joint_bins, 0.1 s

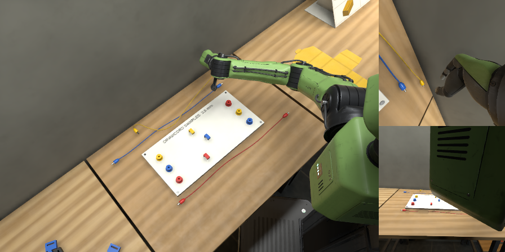R joints 6 51 97 -86 20, 436 -583 116, -33 -56 -76, 86 -51 1, 14, tips 15 26 124, 15 67 126, 6 43 75, -10 40 66. Torso joints 708. Base. Camera 369 298 1104, 12 -49 -86, -99 -13 -6

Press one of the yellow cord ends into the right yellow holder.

128 129 126 128 130 38 128 128 128 128 128 128 128 128 128 128 128 128 128 128 128 128
